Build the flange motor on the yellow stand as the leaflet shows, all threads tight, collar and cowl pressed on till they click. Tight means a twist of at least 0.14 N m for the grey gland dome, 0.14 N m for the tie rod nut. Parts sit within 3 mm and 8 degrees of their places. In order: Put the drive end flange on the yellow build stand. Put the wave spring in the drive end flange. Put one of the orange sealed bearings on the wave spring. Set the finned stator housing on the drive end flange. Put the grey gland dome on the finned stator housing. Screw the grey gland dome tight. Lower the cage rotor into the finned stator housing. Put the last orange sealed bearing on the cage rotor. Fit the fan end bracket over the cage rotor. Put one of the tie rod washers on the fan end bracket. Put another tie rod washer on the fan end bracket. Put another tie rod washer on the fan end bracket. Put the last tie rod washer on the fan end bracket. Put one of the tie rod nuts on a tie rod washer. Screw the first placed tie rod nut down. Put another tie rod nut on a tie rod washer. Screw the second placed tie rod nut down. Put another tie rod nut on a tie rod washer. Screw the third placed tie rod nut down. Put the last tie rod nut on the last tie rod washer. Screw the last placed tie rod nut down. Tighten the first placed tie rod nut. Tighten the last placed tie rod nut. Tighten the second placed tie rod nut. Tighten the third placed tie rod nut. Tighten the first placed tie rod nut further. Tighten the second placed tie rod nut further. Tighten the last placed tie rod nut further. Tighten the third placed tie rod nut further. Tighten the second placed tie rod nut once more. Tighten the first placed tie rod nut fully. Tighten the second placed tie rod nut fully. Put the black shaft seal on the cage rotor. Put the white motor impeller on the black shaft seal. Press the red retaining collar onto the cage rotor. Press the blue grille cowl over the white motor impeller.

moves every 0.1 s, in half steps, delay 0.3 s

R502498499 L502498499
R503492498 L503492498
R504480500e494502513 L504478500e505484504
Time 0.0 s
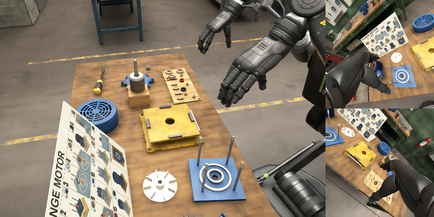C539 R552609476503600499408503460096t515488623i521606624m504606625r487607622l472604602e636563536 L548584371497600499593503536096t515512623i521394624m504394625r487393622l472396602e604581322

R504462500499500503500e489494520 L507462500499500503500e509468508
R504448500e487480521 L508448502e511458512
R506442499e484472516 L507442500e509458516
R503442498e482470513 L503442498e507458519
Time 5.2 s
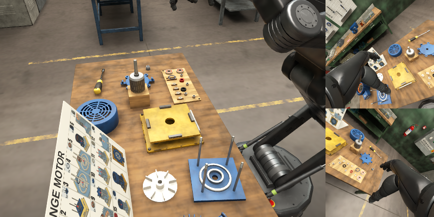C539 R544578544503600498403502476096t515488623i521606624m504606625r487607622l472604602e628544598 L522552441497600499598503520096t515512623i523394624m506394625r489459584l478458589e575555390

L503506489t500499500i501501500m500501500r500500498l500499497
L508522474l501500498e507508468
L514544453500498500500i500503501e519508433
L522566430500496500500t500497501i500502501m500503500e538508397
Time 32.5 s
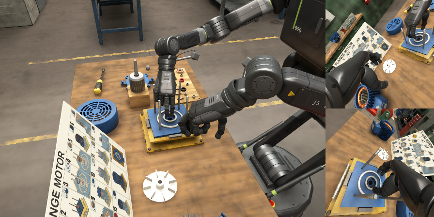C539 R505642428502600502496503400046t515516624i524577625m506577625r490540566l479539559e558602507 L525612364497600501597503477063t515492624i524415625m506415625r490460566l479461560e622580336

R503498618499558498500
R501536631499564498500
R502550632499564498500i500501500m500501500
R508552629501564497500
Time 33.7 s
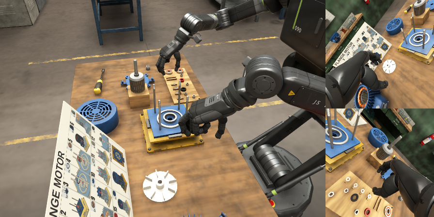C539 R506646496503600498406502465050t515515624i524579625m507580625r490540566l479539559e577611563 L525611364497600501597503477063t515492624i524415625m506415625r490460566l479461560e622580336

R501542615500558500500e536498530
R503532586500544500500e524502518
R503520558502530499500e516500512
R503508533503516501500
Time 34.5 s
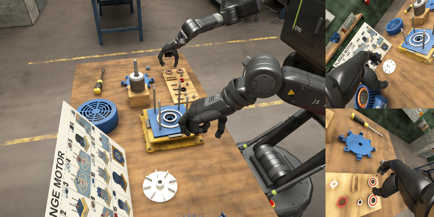C539 R506660535502600497404503528051t515514624i524580625m507580625r490540566l479539559e592611577 L525611364497600501597503477063t515492624i524415625m506415625r490460566l479461560e622580336

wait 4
R501512502
R501528502
R503538501
R503538501
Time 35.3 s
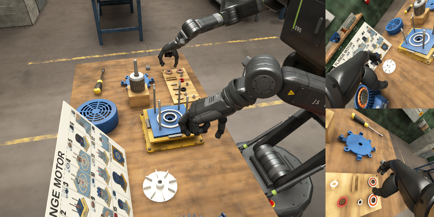C539 R506660534502600497404503528051t515514624i524580625m507580625r490540566l479539559e592611577 L525611364497600501597503477063t515492624i524415625m506415625r490460566l479461560e622580336

R501530502
R500520500
R502508499
hold
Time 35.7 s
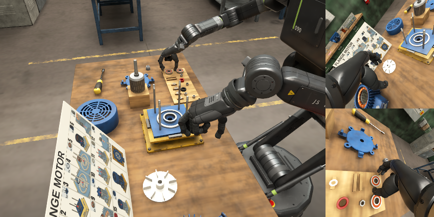C539 R506666534502600497404503528051t515514624i524580625m507580625r490540566l479539559e593613576 L525611364497600501597503477063t515492624i524415625m506415625r490460566l479461560e622580336

hold
Rt500503500i500497500m500497500
Rt500509500i500491500m500492500
Rt500503500i500499500m500499500
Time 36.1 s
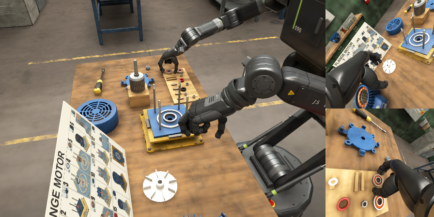C539 R506669534502600497404503528051t515514624i524580625m507580625r490540566l479539559e593614575 L525611364497600501597503477063t515492624i524415625m506415625r490460566l479461560e622580336

Rt501507499i499497499m500497499r500500499l500500499
Rt500502500i500496500m500496500r500500501l500499500
Rt500503500i500495500m500495500
Rt500503500i500496500m500496500r500500501l500500501
Ri499500500m500500499
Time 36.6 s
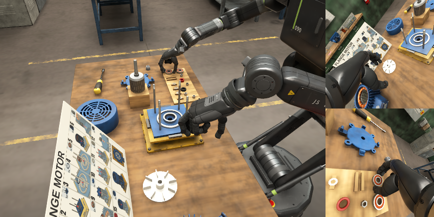C539 R506669534502600497404503528040t515520624i524575625m507575625r490540565l479539559e593614575 L525611364497600501597503477063t515492624i524415625m506415625r490460566l479461560e622580336

Rt501509498i499498499m500498499r500500497l501501498
Rt501514497i499495499m500495498
Rr500500497l501500497
Ri500493499m499493499r500500497l501500497
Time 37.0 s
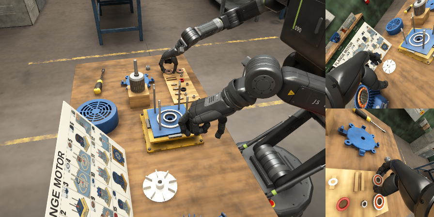C539 R506669534502600497404503528036t515521624i523572625m507572625r490540566l478539560e593614575 L525611364497600501597503477063t515492624i524415625m506415625r490460566l479461560e622580336

Rr500500497
Rt501512498r500500497l500500498
Ri499493499m500493498r500500497l500500498
hold
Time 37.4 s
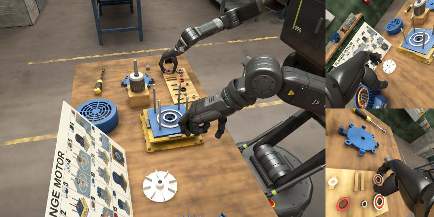C539 R506669534502600497404503528034t515523624i524572625m506572625r490540562l479539556e593614575 L525611364497600501597503477063t515492624i524415625m506415625r490460566l479461560e622580336

Rr500501497l500501498
R502496499
R501480490
R501462478500498500500t500513497m500494498r500501498l500501498
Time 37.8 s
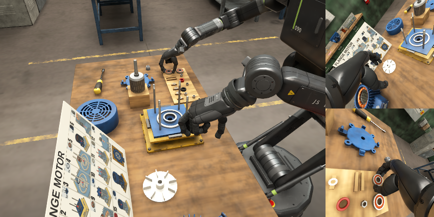C539 R506669534502600497404503528034t515523624i524571625m506571625r490540559l479540554e593614575 L525611364497600501597503477063t515492624i524415625m506415625r490460566l479461560e622580336

R500450461
R500448447500496500500
R498452436500496500500t501513497r500502499l500501500
R498454432500494500500
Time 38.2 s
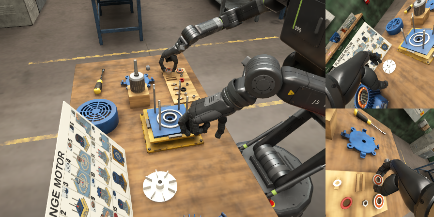C539 R506663530502600497404503527034t515523624i524571625m506571625r490541556l478541551e591614574 L525611364497600501597503477063t515492624i524415625m506415625r490460566l479461560e622580336

R498456428
R498454425500496500500e459502457
R501446409500494500500
R504434394500492500500
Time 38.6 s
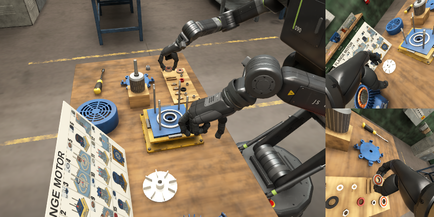C539 R505655518502600497403503524034t515523624i524571625m506571625r490543556l478542551e586615569 L525611364497600501597503477063t515492624i524415625m506415625r490460566l479461560e622580336

R506426379500490500500
R505426380500492500500
R503428376500492500500
R502428374500492500500e444468394
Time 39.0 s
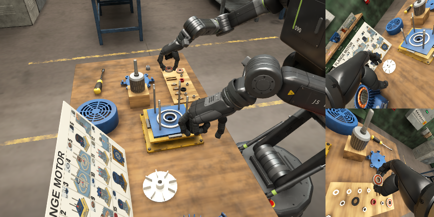C539 R506642495502600497402503519034t515523624i524571625m506571625r490543556l478542551e573616553 L525611364497600501597503477063t515492624i524415625m506415625r490460566l479461560e622580336

R502432374500490500500e450460393
R501434377498490501500e459456392
R500434375498490501500e460440398
R501434377498492501500e457410414
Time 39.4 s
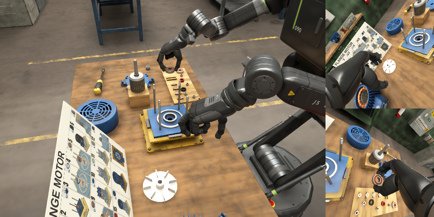C539 R506628469503600498401503513034t515523624i524571625m506571625r490543556l478542551e562610531 L525611364497600501597503477063t515492624i524415625m506415625r490460566l479461560e622580336

R498446381500492500500e461394423
R496470389500492500500e477410423
R496522410498494501500e499464434
R499568434498496501500e515514450
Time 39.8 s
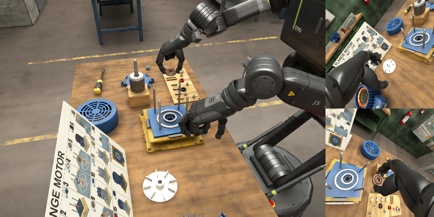C539 R506616443503600498400503507034t515523624i524571625m506571625r490543556l478542551e554594512 L525611364497600501597503477063t515492624i524415625m506415625r490460566l479461560e622580336

R500598468e518542476
R500606488497498499500
R500606500
R502604503
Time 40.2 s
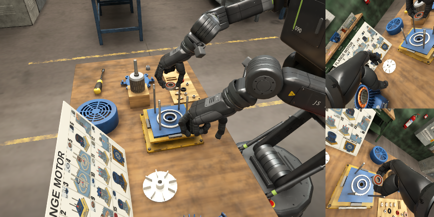C539 R505624429503600499400503503034t515523624i524571625m506571625r490543556l478542551e554590502 L525611363497600501597503477063t515492624i524415625m506415625r490460566l479461560e622580336

R502584503
R500560504
R500530504
R500510504
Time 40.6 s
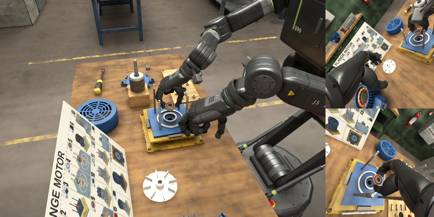C539 R505645428503600498400503503034t515523624i524571625m506571625r490543556l478542551e558600501 L525611364497600501597503477063t515492624i524415625m506415625r490460566l479461560e622580336

hold
hold
hold
hold
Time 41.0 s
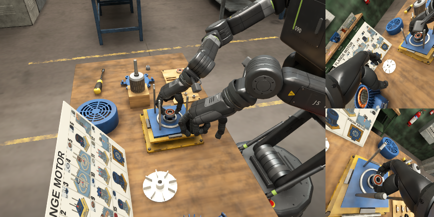C539 R504651428503600497400503503034t515523624i524571625m506571625r490543556l478542551e560604501 L525611364497600501597503477063t515492624i524415625m506415625r490460566l479461560e622580336

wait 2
R501504502
R501512502
R501518502
R501514502
R501508502
hold
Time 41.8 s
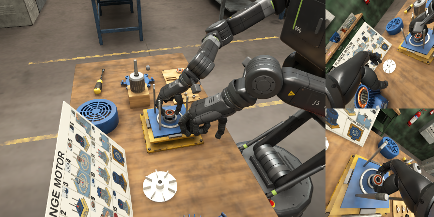C539 R504653428503600497400503503034t515523624i524571625m506571625r490543556l478542551e561605501 L525611364497600501597503477063t515492624i524415625m506415625r490460566l479461560e622580336

hold
hold
hold
Rt502510498i499495499m500496499
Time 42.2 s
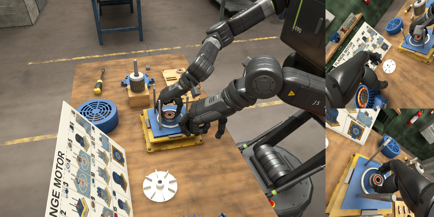C539 R504655428503600497400503503034t515523624i524571625m506571625r490543556l478542551e561605501 L526611364497600501597503477063t515492624i524415625m506415625r490460566l479461560e622580336

Rt501503500i500498500m500499500
Rt500499500i500501500m500501500
Rt499499500i500502500m500502500
Rt499499500i500502500m500502500
Rt500498500i500503500m500503500
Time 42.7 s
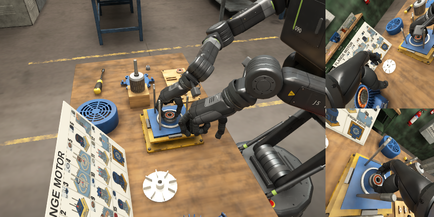C539 R504655428503600497400503503034t515522624i523571625m506571625r490543556l478542551e561605501 L525611364497600501597503477063t515492624i524415625m506415625r490460566l479461560e622580336

Rt500498500i500503500m500503500
Rt500498500
Rr500499502l500499501
Rr500498506l501498505
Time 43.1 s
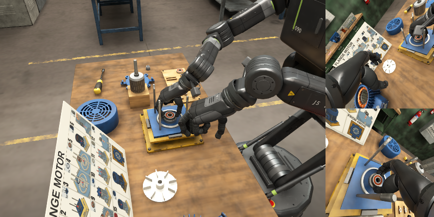C539 R504655428503600497400503503040t515519624i524574625m506574625r490543556l478542551e561605501 L525611364497600501597503477063t515492624i524415625m506415625r490460566l479461560e622580336

Rr500498504l500499503
Rr500497504l501498505
R503496501r500498504l500500503
R501484502e495488499
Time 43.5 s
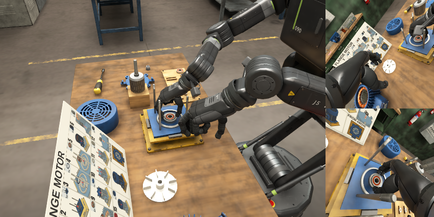C539 R504655428503600497400503503043t515518624i524576625m506576625r490541559l478540554e561605501 L525611364497600501597503477063t515492624i524415625m506415625r490460566l479461560e622580336

R500472500t500503500i500497500m500498500r500501504l500499503e492482498
R500476500t500509500i500491500m500492500l501499502
R503494501t500512500i500488500m500489500
R502506503t501504500i500498500m500499500
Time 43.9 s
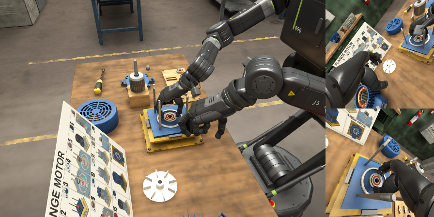C539 R504653428503600497400503503043t515518624i524576625m506576625r490539564l478540558e560603501 L525611364497600501597503477063t515492624i524415625m506415625r490460566l479461560e622580336

R502512503t502517496i499492498m500493498r500500498l500500499
R502516503t500503500i500497500m500496500r499500500l500500501
R503514501t501510498i499494499m500494499r500500499l500500499
R501508502t502519492i499489496m499490496r500501498l500500498
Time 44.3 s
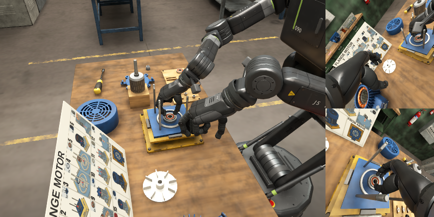C539 R504652428503600497400503503026t515527625i524567625m506569625r491540566l479539559e560604501 L525611364497600501597503477063t515492624i524415625m506415625r490460566l479461560e622580336

Rt499500500i500499500m500499500r500500501l501500500
R502502503t499491503i501504502m500502502l500500501
Ri502508503
Rt499491503i502508503m500503502
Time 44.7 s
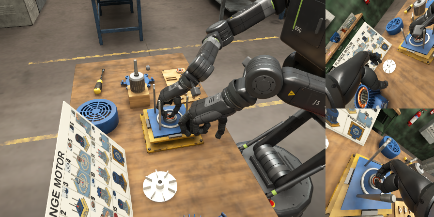C539 R504655428503600497400503503006t516540622i523560624m506561623r490540564l479539558e561604501 L526611364497600501597503477063t515492624i524415625m506415625r490460566l479461560e622580336

Rt499493501i501507502m500502501
R502500503t499493501m500502501 L501498506503500501500t500502500i500498500m500498500
R502484503t500493501 L497494523512496497500
R501458502t500493501m501504501 L492492546527490494500i500497500m500498500
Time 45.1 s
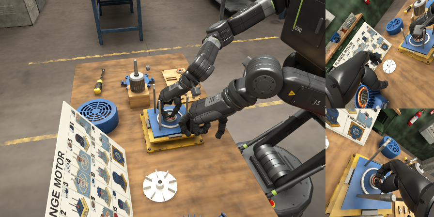C539 R504654428503600497400503503013t515534624i524562625m506562625r490540566l479539559e560604501 L526611364497600501597503477063t515492624i524415625m506415625r490460566l479461560e621580336

R500422504494498501500t500497500i500499499m500503500 L486488575546484492500t500505500i500495500m500495500
R503398512485496502500t500500499e480470537 L482486598564478491500t500502500i500497500m500498500e478520515
R507390524469494502500t500496499i500505499m500506499e480482569 L479484611574476492500t500507500i500493500m500493500e483530514
R511398531455492503500t500499500i500502500m500502500e489500589 L478484614578476495500t500502500i500498500m500498500e488540516
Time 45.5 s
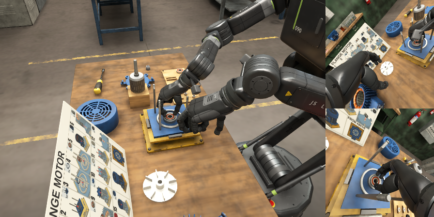C539 R504651428503600497400503503024t515527625i524567627m506565626r490540566l479539559e560603501 L524611368499599510598503480066t515494624i524413625m506413625r490460566l479461560e620581337

R510422541447490500500t500494500i500507500m500506500 L480486622580474498500t500507500i500493500m500493500
R504442544444488500500t500498500i499503500m500502500 L483484627579474501500t500503500i500498500m500497500
R503460545443488498500t500492500i499508500m500508500 L483488627576474504500t500508500i500493500m500492500
R503464542443488498500t500498500i500501500m500502500 L481492619571476507500t500503500i500498500m500497500
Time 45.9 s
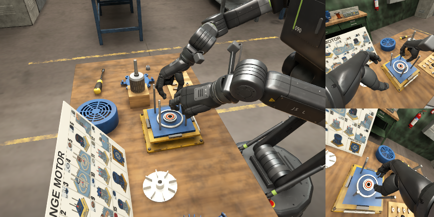C539 R505628431502596473400501497030t515524624i524569626m506570626r490540566l479539559e557601519 L519608393498578562600503500078t515499624i524407625m506407625r490460566l479461560e616589341

R503468537445488497500t500494500i500506500m500506500 L484494592555482508500t500507499i499496500m500493500
R500470537444488495500t500498500i500502500m500501500 L489498564538488506500t500506499i500494499m500493500e490538527
R500472537446488494500t500493500i500507500m500507500 L494496534519492505500
R502474536446490494500t500498500i500501500m500501500e540526558
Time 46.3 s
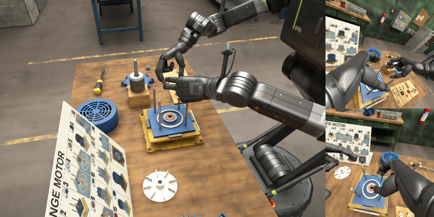C539 R506620437506582443401500490042t515518624i523575626m506576626r490540566l479539559e561608534 L515605415484543589599501517091t515506625i524400626m506400625r490460566l479461560e616600345

R504474535446490494500t500494500i500506500m500506500
R501476534447490491500t500498500i500502500m500501500
R500478528458492492500t500493500i500507500m500507500
R500482521469494495500t500489500i500510500m500511500
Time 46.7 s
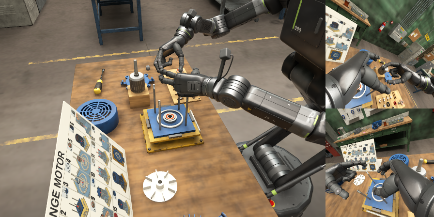C539 R506613443514554417402498482051t515514624i524580626m506580626r490540566l479539559e569614547 L513605424477526594597501523096t515512623i524394624m506394625r490460566l479461560e614605349

R502488511483496498500t501485500i500515500m500516500
Rt501483499i500516499m500517499
Rt501486498i500511499m500514499
Ri500507499
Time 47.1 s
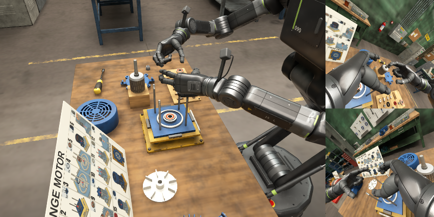C539 R506607448521526406403497477065t514507624i524587626m506587626r490540566l479539559e575618553 L513605424477526594597501523096t515512623i524394624m506394625r490460566l479461560e614605349

Ri500504499m500504500
hold
hold
R503498498
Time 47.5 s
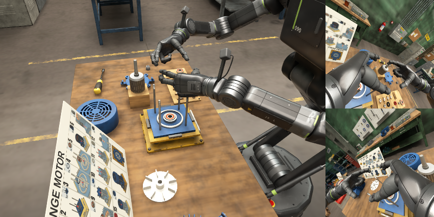C539 R506607449522524405403496477096t515489623i524605625m506606625r490540566l479539559e576618553 L513605424477526594597501523096t515512623i524394624m506394625r490460566l479461560e614605349

hold
hold
hold
hold
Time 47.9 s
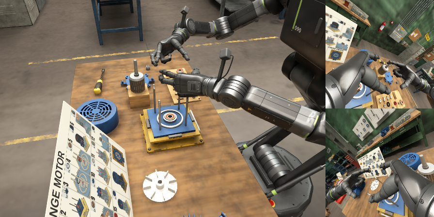C539 R507607449522524405403496476096t516488623i524603625m506607625r490540566l479539559e576619553 L513605424477526594597501523096t515512623i524394624m506394625r490460566l479461560e614605349

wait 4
Rt499497499i500507497m500501499r500500501
Rt500489496i499515493m499508496r499502514l501499506
Rt499482490i498520488m498515491r497524541l499506528
Rt498481487i498523484m498516489r495564545l494539545
Rt498487489i499515487m498515488r498581524l490579523
Rt498493493m499510491r501561501l490576498
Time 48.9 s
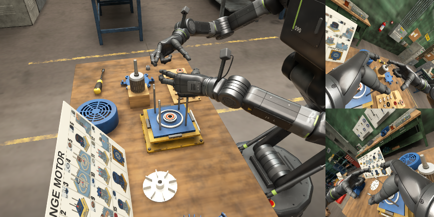C539 R507607448522524405403496476096t515477619i522615620m506614621r489542584l480538569e576619553 L513605424477526594597501523096t515512623i524394624m506394625r490460566l479461560e614605349

Ri500503497l496548479
Rr501514493l500516486
Rl501506493
Rl501502497
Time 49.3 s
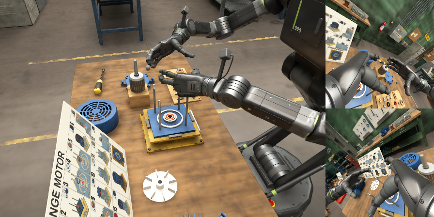C539 R507607448522524405403496476096t513464608i521629608m504629609r487620610l469615593e576619553 L513605424477526594597501523096t515512623i524394624m506394625r490460566l479461560e614605349

hold
Rt501500499
Rt502500499
Lt500501500i500498499
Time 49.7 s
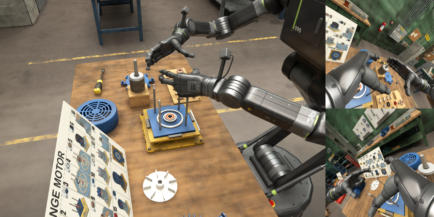C539 R507607448522524405403496476096t513464607i521630607m504630608r488630605l469624584e576619553 L513605424477526594597501523096t515512623i524394624m506394625r490460566l479461560e614605349

Lt500507497i499492496m500496497r500500504l500500501
Lt500515492i498486492m499487492r498490529l500500515
Lt501519487i497481487m498484489r496456548l496481540
Lt500517487i498483486m498484488r496421536l492439539
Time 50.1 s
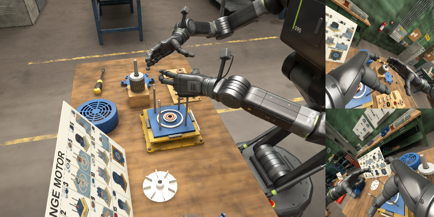C539 R507607448522524405403496476096t515464606i521630607m504630608r488631605l470623586e576619553 L513605424477526594597501523096t515515622i524392623m506393625r490460567l479461560e614605349

Lm499489491r499426512l489419511
Lt497504495m499492493l494434484
Lr502483493l498469480
Lt500500499r501489494l500490490
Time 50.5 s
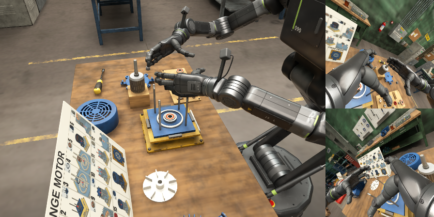C539 R507607448522524405403496476096t515464606i521630607m504630608r488631605l470623586e576619553 L513605424477526594597501523096t515534609i521373610m504376613r486403616l473424606e614605349

R504490502 L501496502t502501500m500499500l500497496e501506509
R506476503e508492491 L501482502e504510519
R505458501e512482481 L504464502e507504528
R504448500e512474477 L504448502l501500500e506494531
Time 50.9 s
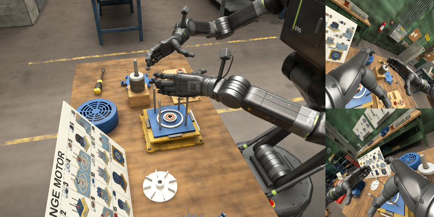C539 R507607448522524405403496476096t515464606i521630607m504630608r488631605l470623586e576619553 L513605424477526594597501523096t514536606i521370607m504370608r488371606l469376584e614605349

R503444501e507464480 L503444501l501501501e504488530
R503452501e508468482 L500452500e501488530
R500460500e508470482 L500460500l500500501e504488530
R500476500e511478482 L501476502e505494529
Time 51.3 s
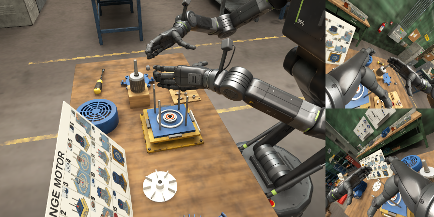C539 R507597449522524405403496476096t515464606i521630607m504630608r488631605l470623586e578613549 L513596424477526594597501523096t515537606i521370607m504369608r488369604l469376584e615605355

Re509494488 L503492501e503504521
Ll500499499
hold
R503494501500500500500
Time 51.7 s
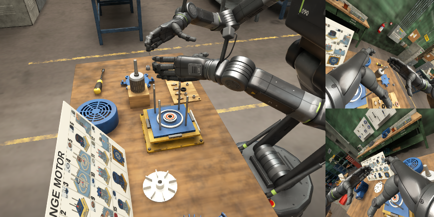C539 R507592449522524405403496476096t515464606i521630607m504630608r488631605l470623586e579609546 L513590424477526594597501523096t515537606i521370607m504369608r488369604l469376584e616603359

hold
B501502501
B504509505
B508519510
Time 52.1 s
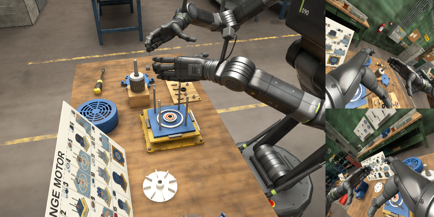C539 R507592449522524405403497476096t515464606i521630607m504630608r488631605l470623586e580609546 L513591424477526594597501523096t515537606i521370607m504369608r488369604l469375583e616604360

B512529515
B515539520
B518548525
B521555528
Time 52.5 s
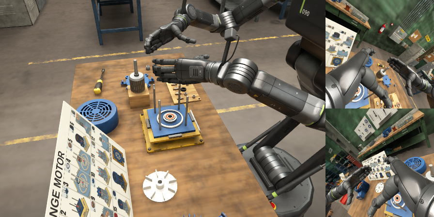C539 R506592442524523406403496475096t515464606i521630607m504630608r488631605l470623586e578609541 L513590418475526593597501525096t515537606i521370607m504369608r488369604l469375583e617604356

B523559531
B525564533
B525566534
B525567534
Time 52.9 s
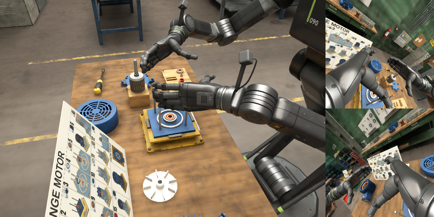C539 R505592409531524408405497468096t515464606i521630607m504630608r488631605l470623586e570609517 L513591385469526591595501532096t515537606i521370607m504369608r488369604l469375583e622604335

B524565534
R504496502 B524563533
B522558531
B520551527
